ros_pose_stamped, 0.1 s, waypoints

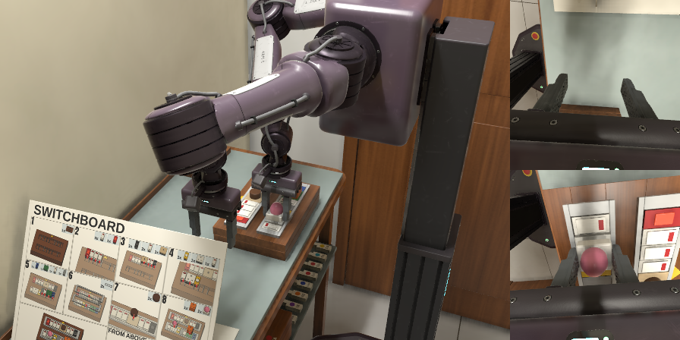R 249 24 95, 0 -1 -100, 100 1 0, 41. L 294 261 180, 0 0 -100, 100 2 0, 70. Base. Camera -171 1081 935, 35 -77 -53, -91 -40 -1
right_pose: {position: {x: 0.2488, y: 0.0240, z: 0.0952}, orientation: {x: 0.702, y: 0.712, z: -0.002, w: 0.002}}
right_gripper: {position: 0.0407}
left_pose: {position: {x: 0.2944, y: 0.2605, z: 0.1803}, orientation: {x: -0.701, y: -0.713, z: 0.000, w: 0.001}}
left_gripper: {position: 0.0697}
base: {forward: 0.0000, left: 0.0000, turn_left: 0.000}

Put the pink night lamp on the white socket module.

right_pose: {position: {x: 0.2492, y: 0.0240, z: 0.0929}, orientation: {x: 0.701, y: 0.713, z: -0.003, w: 0.002}}
right_gripper: {position: 0.0317}
left_pose: {position: {x: 0.2944, y: 0.2601, z: 0.1802}, orientation: {x: -0.699, y: -0.715, z: 0.003, w: -0.001}}
base: {forward: -0.0003, left: 0.0000, turn_left: 0.000}
